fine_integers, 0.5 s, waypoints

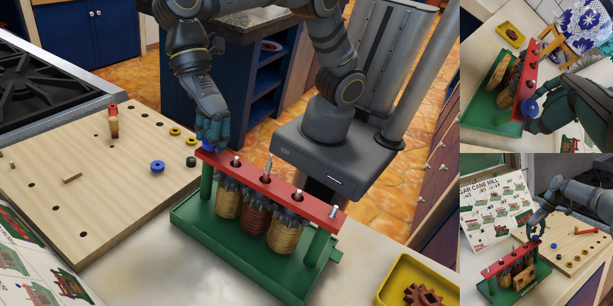R 527 -19 163, 0 0 -100, 26 97 0, 21, tips 7 16 105, 17 62 105, 5 37 62. Base. Camera 846 267 471, -63 -48 -61, -67 74 11
52748,-1917,16309,4097,31135,19,2066,730,1638,10468,1693,6186,10535,541,3741,6159,0,0,0

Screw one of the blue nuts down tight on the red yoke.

52758,-1821,16407,4096,31134,18,0,466,3618,10417,2168,4223,10171,539,3739,6168,20,-1,1
